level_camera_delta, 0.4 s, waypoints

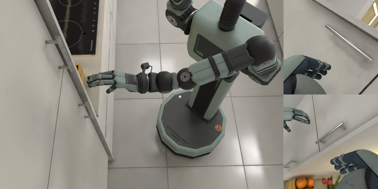R -94 565 670, 0 100 0, -70 0 -72, 81, tips 13 -10 103, 18 89 104, 3 90 105, -11 90 102. L -136 740 408, -89 44 -12, 44 90 6, 81, tips 13 10 103, 18 -89 104, 3 -90 105, -11 -90 102. Camera 2171, -1 89 45, 100 1 0

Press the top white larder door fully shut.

R500500500500500500500 L610498500500500500500t500500500i500500500m500500500
